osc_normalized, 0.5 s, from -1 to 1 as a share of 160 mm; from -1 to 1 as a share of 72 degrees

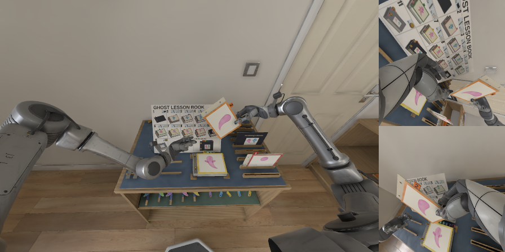R 569 -348 1064, -9 84 -53, 96 -6 -26, 0, tips 17 41 134, 25 57 136, 7 56 134, -11 55 132. L 539 -116 1001, 13 -98 13, -81 -3 59, 36, tips 14 -25 134, 26 -77 135, 7 -77 135, -11 -43 71. Base. Head -12 41. Camera 138 -19 1466, 73 -15 -67, -20 -98 0

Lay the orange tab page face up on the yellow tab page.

[-0.037, 0.167, -0.043, 0.100, 0.012, -0.004, 1.00, 0.006, 0.000, 0.000, 0.000, 0.000, 0.000, 0.000, 0.000, 0.000, 0.000, 0.000, 0.000, 0.024, -0.080, 0.029, 0.117, -0.148, -0.109, 0.30, 0.000, 0.000, 0.000, 0.000, 0.000, 0.000, 0.000, 0.000, 0.000, 0.000, 0.000, 0.000, 0.000, 0.000, 0.000, 0.000, 0.000]
